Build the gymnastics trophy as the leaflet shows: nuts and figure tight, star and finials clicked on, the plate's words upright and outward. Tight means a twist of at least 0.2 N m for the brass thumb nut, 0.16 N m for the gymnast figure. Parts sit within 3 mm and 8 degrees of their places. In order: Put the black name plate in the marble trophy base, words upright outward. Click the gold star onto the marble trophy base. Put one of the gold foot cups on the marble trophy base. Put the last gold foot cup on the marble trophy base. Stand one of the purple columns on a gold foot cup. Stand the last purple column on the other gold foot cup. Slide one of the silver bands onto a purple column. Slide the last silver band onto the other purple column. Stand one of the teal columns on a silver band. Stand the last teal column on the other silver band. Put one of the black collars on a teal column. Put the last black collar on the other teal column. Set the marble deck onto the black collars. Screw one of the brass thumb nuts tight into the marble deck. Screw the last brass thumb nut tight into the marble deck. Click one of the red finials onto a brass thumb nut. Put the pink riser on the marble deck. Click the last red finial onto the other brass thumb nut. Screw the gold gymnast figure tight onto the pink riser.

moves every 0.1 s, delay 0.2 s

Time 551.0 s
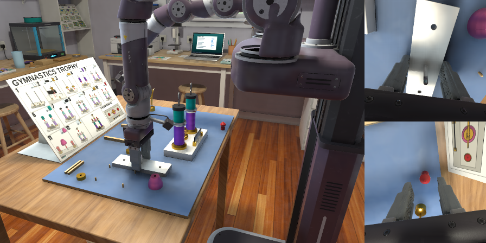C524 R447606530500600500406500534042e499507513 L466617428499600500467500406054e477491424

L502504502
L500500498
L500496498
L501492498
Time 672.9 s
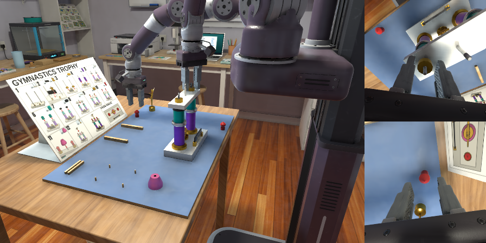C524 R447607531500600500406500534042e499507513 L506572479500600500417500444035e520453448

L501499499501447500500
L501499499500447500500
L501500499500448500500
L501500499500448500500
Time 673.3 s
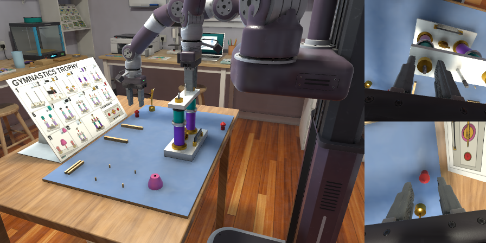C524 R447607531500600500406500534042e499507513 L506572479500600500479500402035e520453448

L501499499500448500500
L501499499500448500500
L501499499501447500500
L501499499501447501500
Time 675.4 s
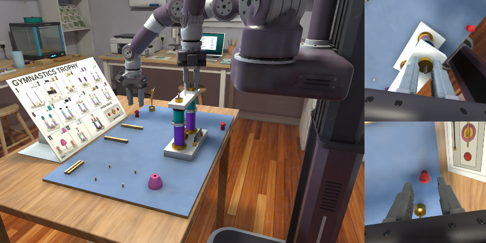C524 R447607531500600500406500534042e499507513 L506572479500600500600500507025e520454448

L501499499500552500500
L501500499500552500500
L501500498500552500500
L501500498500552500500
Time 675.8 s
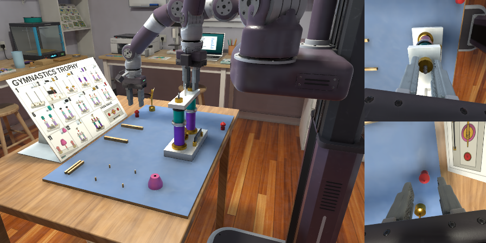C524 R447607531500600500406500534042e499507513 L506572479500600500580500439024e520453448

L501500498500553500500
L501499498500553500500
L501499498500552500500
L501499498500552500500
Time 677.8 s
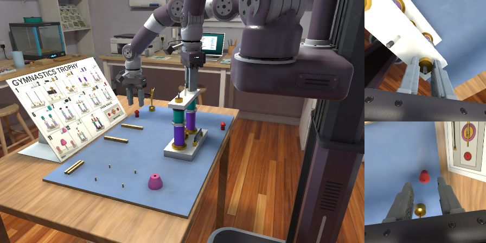C524 R447607531500600500406500534042e499507513 L506572479500600500468500595023e520453448

L500500498500552500500
L501500498500547500500
L501500498500537500500
L501500498500523500514
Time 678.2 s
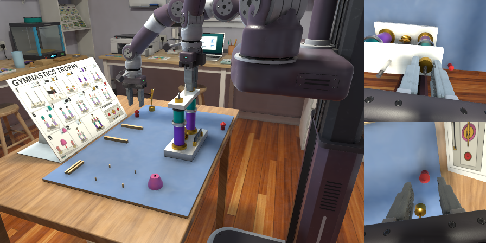C524 R447607531500600500406500534042e499507513 L506572479500600500543500590023e520453448

L501500498500510500512
hold
hold
L500499500500494501500
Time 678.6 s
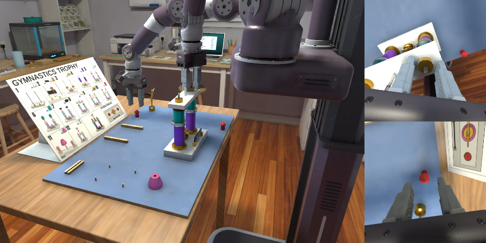C524 R447607531500600500406500534042e499507513 L506573478500600500579500561037e520454448

L500499500500484501500
L501499499500471500500
L501499499501458500500
L501499499501450500500
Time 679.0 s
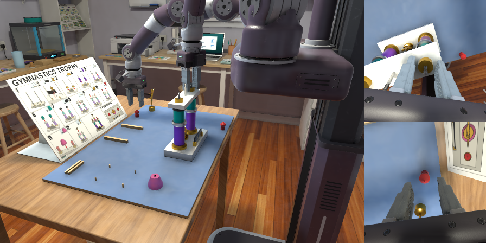C524 R447607531500600500406500534042e499507513 L506573479500600500576501565035e520454448

L501499499500448500500
L500499499500448500500
L500499499500448500500
L500499499500448500500
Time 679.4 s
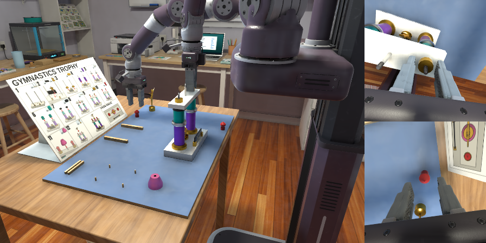C524 R447607531500600500406500534042e499507513 L506572479500600500514500599035e520454448

L501499499500447500500
L501499499500447500500
L501499499500448500500
L501499499500448500500
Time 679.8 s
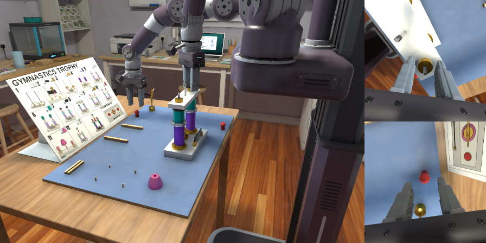C524 R447607531500600500406500534042e499507513 L506572479500600500441500581035e520454448

L501499499500448500500
L501500499500448500500
L501500499500447500500
L501500499500447500500
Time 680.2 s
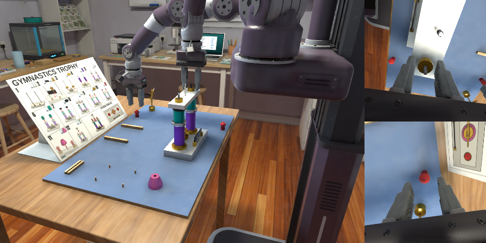C524 R447607531500600500406500534042e499507513 L506572479500600500402500518035e520454448

L501499499501448500500
L501499499501448500500
L500499499500448500500
L500500499500448500500
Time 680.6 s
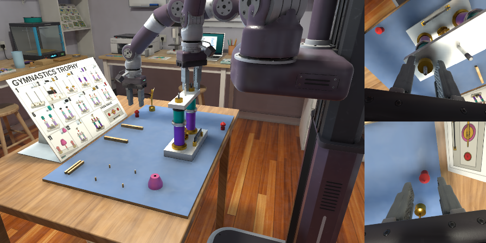C524 R447607531500600500406500534042e499507513 L506573479500600500412500452035e520454448

L501500499500447500500
L501499499500447500500
L501499499501448500500
L501499499501448500500
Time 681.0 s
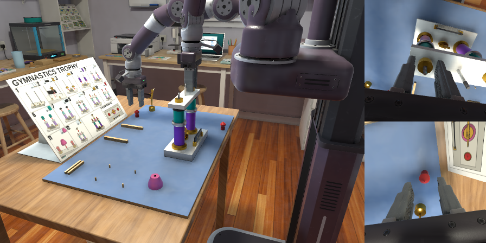C524 R447607531500600500406500534042e499507513 L506573479500600500479500402035e520454448

L501499498500448500500
Re500502501 L500499498500448500500e498499503
L500499499500447500500
L501500499500447500500
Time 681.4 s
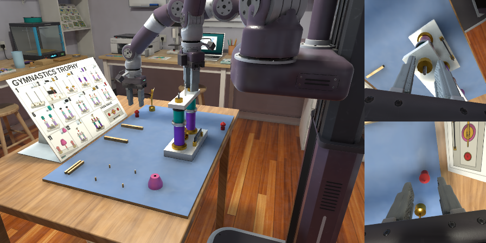C524 R447607531500600500406500534042e499507513 L506572479500600500553500415035e520454448

L501500499500448500500
L501500499500454501500
L501499499500464501500
L501499499501477500500
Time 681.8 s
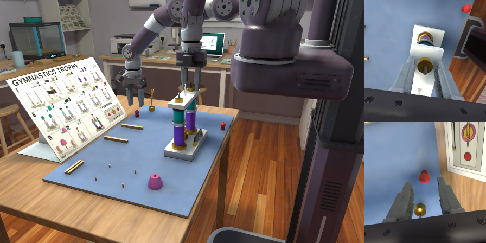C524 R447607531500600500406500534042e499507513 L506573479500600500594500467035e520453449

L501499499501489500500
hold
hold
L500499499500501500465
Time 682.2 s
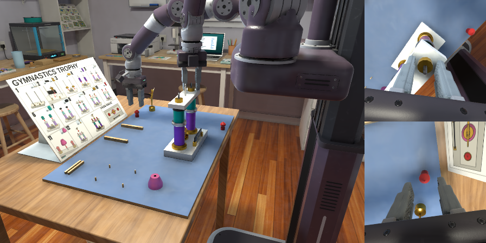C524 R447607531500600500406500534042e499507513 L506573479500600500599500513035e520453449

hold
hold
hold
L501499499500502500500
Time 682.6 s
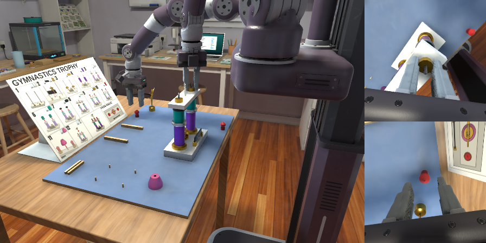C524 R447607531500600500406500534042e499507513 L506573479500600500599500513025e520453449

L501499499500510500500
L501499499500522500500
L501499499500535500500
L501499499500545500500
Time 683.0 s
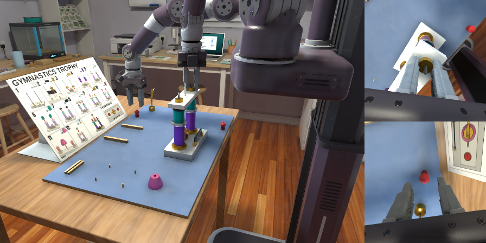C524 R447607531500600500406500534042e499507513 L506573479500600500600500503024e520453449

L501499499500550500500
L501499499500551500500
L501499499500552500500
L501499499500552500500
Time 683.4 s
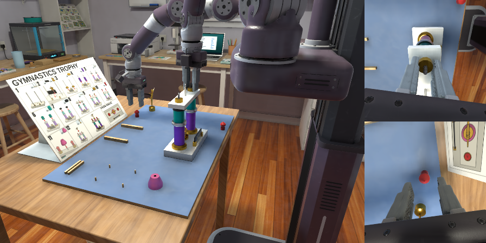C524 R447607531500600500406500534042e499507513 L506573479500600500581500441024e520453449

L501499499500551500500
L501499499500551500500
L501499499500551500500
L501499499500551500500
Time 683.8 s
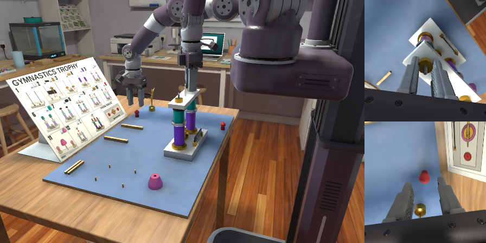C524 R447607531500600500406500534042e499507513 L506573479500600500518500402024e520453449

L501499499500551500500
L501499499500552500500
L501499499500552500500
L501499498500551500500
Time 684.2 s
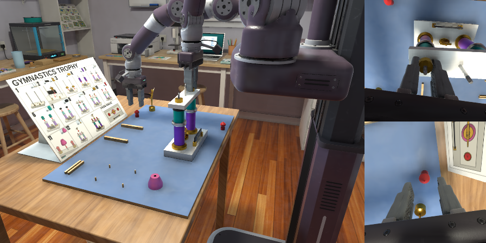C524 R447607531500600500406500534042e499507513 L506573479500600500447500415023e520454449

L501499498500551500500
L501499498500551500500
L501499498500551500500
L501499498500552501500
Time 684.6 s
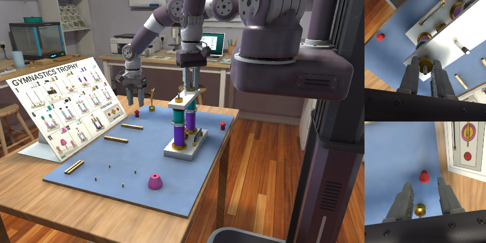C524 R447607531500600500406500534042e499507513 L506573479500600500403500475023e520454448

L501499498500552501500
L501499498500551500500
L501499498500551500500
L501499498500551500500
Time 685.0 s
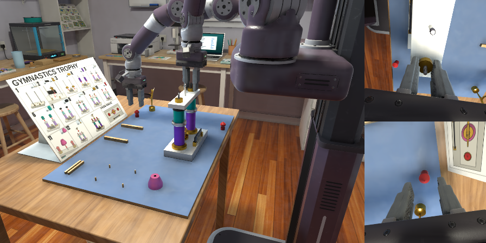C524 R447607531500600500406500534042e499507513 L506573479500600500412500548023e520454448

L501499498500551500500
L501499498500550501500
L500499498500541501500
L500499499500530500500
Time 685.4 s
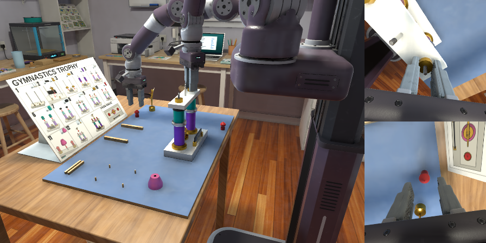C524 R447607531500600500406500534042e499507513 L506573479500600500468500595023e520454448

L500499499500516500500
hold
L500499499500501500500
hold
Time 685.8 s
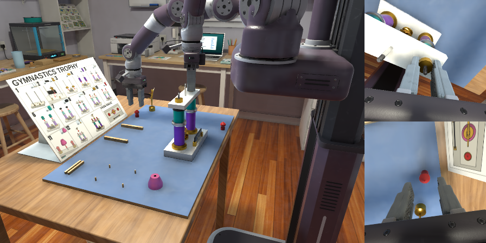C524 R447607531500600500406500534042e499507513 L506573479500600500505500600023e520454448

hold
L500499498500507500500
L500499498500514500500
L501499499500517500500
L500499499500517500500
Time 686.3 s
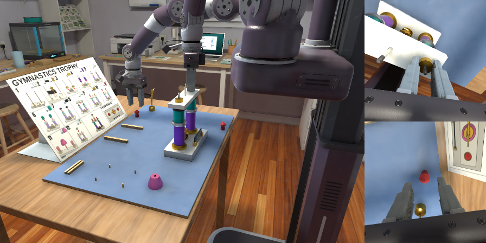C524 R447607531500600500406500534042e499507513 L506573479500600500506500600023e520454448

L500498499500511500500
hold
hold
L501498499500507500500
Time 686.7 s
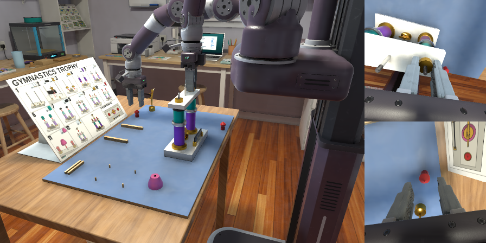C524 R447607531500600500406500534042e499507513 L506573479500600500530500595023e520454448

L501498499500515500500
L501498499500518500500
L501498499500517500500
L501498499500511500500
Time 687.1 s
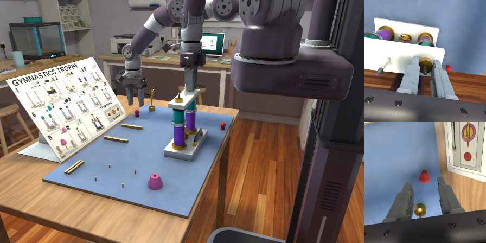C524 R447607531500600500406500534042e499507513 L506573479500600500540500592023e520454448

hold
hold
hold
hold
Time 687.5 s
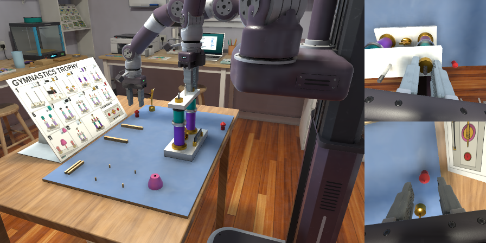C524 R447607531500600500406500534042e499507513 L506573479500600500554500584023e520454448

hold
L501497499
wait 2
L501497499500507500500
L501497499500514500500
L501497499500518500500
L501497499500517500500
L501497499500511500500
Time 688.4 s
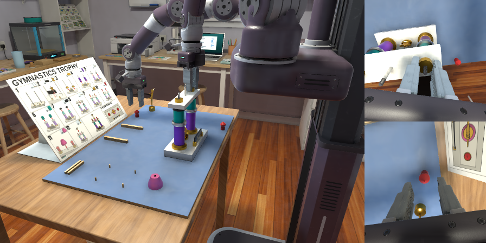C524 R447607531500600500406500534042e499507513 L506573479500600500564500577023e520454448

hold
hold
L501497499500503500500
L501498499500505500500
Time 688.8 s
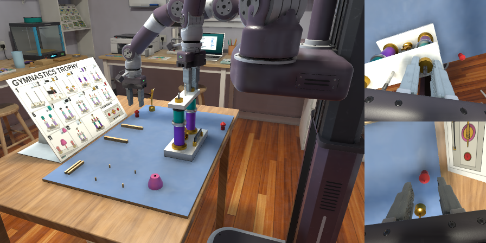C524 R447607531500600500406500534042e499507513 L506573479500600500574500568023e520454448

L501497499500506500500
L501497499500506500500
L501497499500504500500
hold
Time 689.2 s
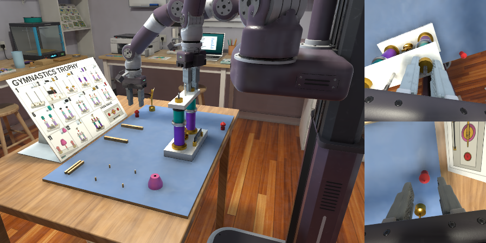C524 R447607531500600500406500534042e499507513 L506573479500600500578500563023e520454448

hold
L501497498501502500500
L501497498501504500500
L501497498500504500500
L501497498500504500500
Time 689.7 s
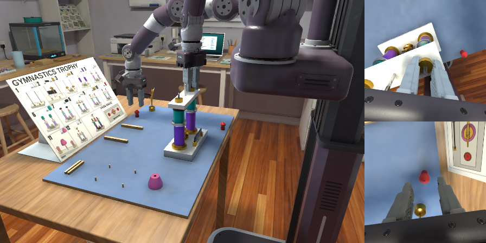C524 R447607531500600500406500534042e499507513 L506573479500600500580500561023e520454448

hold
hold
L501497498500501500514
L501497498500501500512
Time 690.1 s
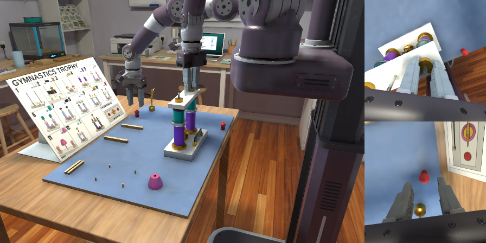C524 R447607531500600500406500534042e499507513 L506573479500600500582500557023e520454448

hold
hold
L500500499500498500500
L500500500500490500500
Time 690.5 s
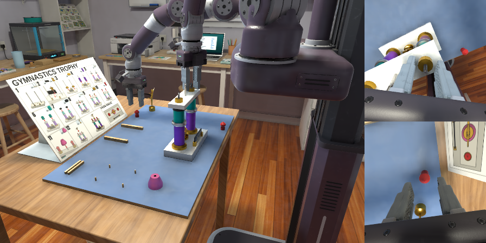C524 R447607531500600500406500534042e499507513 L506572478500600500583500556035e520453448

L501499499500480500500
L501499499500468500500
L501499499500459500500
L501499499500463500500
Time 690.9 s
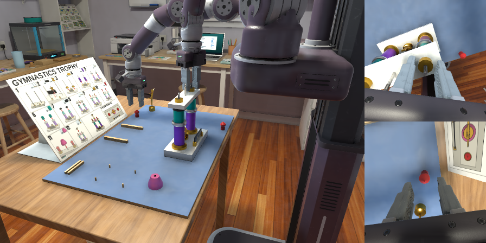C524 R447607531500600500406500534042e499507513 L506572479500600500574500568035e520453448

L500499499500473500500
L500499499500485500500
hold
hold
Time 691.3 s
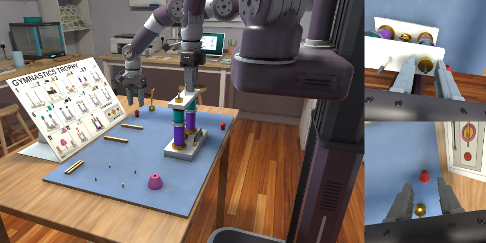C524 R447607531500600500406500534042e499507513 L506572479500600500535500594035e520453448

hold
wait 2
L501500499
hold
hold
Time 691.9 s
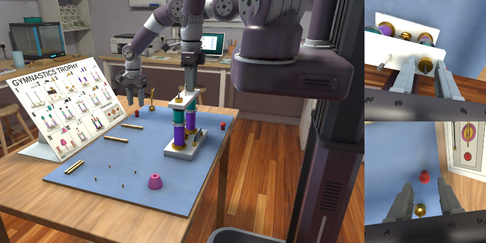C524 R447607531500600500406500534042e499507513 L506572479500600500527500596035e520453448

hold
L500500499500500500465
hold
L501499498
hold
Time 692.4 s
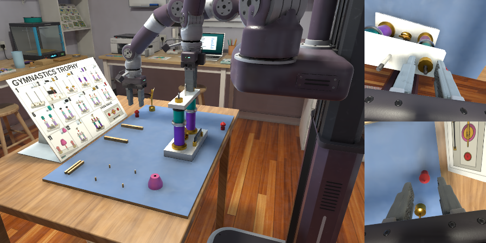C524 R447607531500600500406500534042e499507513 L506572479500600500527500596035e520454448

L501499498500505501500
L501500498500513501500
L501500498499519500500
L501500498499522500500
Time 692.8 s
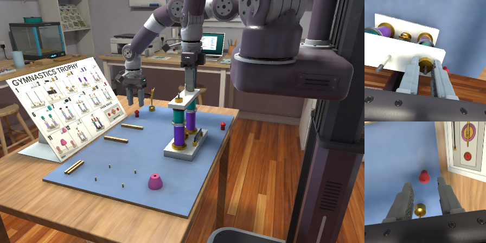C524 R447607531500600500406500534042e499507513 L506572479500600501531500595024e520453448

L501500498500518500500
L501500498500510500500
hold
hold
